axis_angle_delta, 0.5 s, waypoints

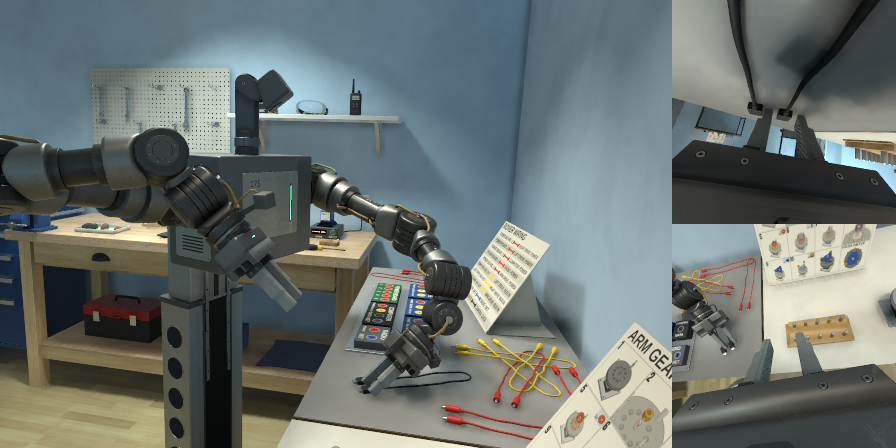R 472 -365 279, 64 30 -71, 42 -91 0, 32. L 481 -86 16, -49 -55 -67, 74 -67 0, 32. Base. Camera 896 -925 513, -52 84 -16, 85 53 3

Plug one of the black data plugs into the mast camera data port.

right position: 0.0 0.0 0.0
left position: 0.0 0.0 0.0; rotation: -0.76 0.65 0.02 0.5; gripper: 0.0
base: 0.0 0.0 0.0
